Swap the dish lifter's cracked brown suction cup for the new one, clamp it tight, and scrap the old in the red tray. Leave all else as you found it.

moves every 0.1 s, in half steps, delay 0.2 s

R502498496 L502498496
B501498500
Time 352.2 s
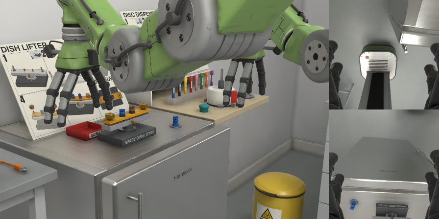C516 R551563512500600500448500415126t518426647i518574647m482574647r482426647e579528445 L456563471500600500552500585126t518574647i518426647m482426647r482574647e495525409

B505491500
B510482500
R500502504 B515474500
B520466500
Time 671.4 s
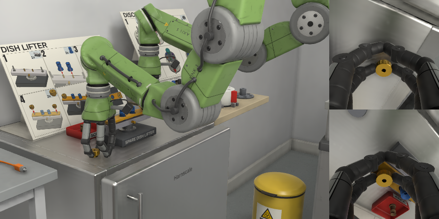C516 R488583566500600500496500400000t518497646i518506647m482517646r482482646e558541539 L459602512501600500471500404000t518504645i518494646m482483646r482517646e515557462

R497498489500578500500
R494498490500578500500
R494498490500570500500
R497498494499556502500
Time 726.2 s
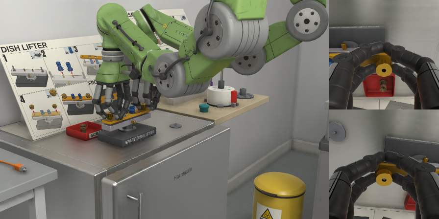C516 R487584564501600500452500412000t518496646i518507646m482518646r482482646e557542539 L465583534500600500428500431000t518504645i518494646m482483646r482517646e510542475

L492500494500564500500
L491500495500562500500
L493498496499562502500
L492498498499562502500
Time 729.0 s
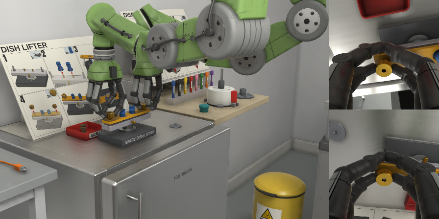C516 R487584564501600500452500412000t518496646i518507646m482518646r482482646e557542538 L459583541500600500580500560000t518504645i518494646m482483646r482517646e506528480

L501498498
L501498498500500500500
hold
hold
hold
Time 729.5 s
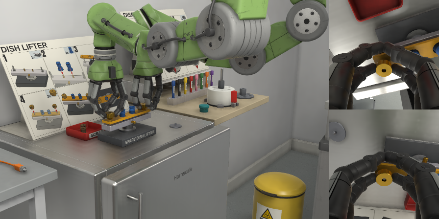C516 R487584564501600500452500412000t518496646i518507646m482518646r482482646e557542539 L459583541500600500584500555000t518504645i518494646m482483646r482517646e506528480

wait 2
Lt500489494i500519490m500522491r500478491
Lt500502498i500504496m500510496r500490496
Lt500516501i500487500m500497500r500503500
Lt500519501i500482501m500493500r500506500
Lt500516502m500493501r500507501
hold
Lm500498501r500502501
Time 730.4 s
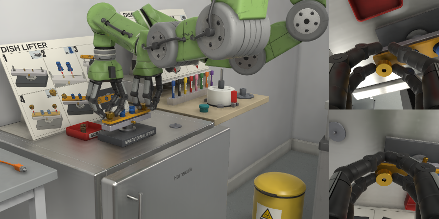C516 R487584564501600500452500413000t518496646i518507646m482518646r482482646e557542539 L459583541500600500584500554022t518520646i518482646m482479646r482521646e506528480

hold
Lr500499500
hold
L500500496500482500500
L497498494500456500500
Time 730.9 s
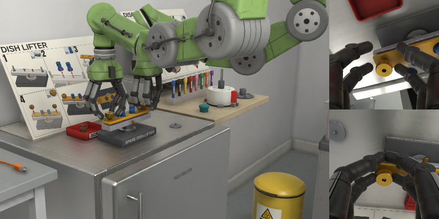C516 R487584564501600500452500413000t518496646i518507646m482518646r482482646e557542538 L459583541500600500584500554032t518524647i518476646m482475647r482524647e506528480

L494498490500428500500
L494498486500404500500
L493498483500392500500
L498500483500390500500
